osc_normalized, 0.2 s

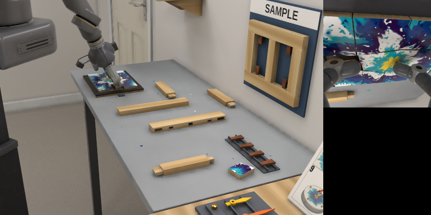R 590 61 843, 40 -9 -91, 56 81 17, 49, tips 0 -37 158, 30 125 156, 0 35 161, -30 124 158. Base. Camera -577 -792 1355, 80 44 -40, 48 -88 0

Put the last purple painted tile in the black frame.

[-0.016, -0.026, 0.093, 0.000, 0.000, 0.000, 0.36, 0.000, 0.000, 0.000, 0.000, 0.000, 0.000, 0.000, 0.000, 0.000, 0.000, 0.001, -0.007, 0.000, 0.000, 0.000]
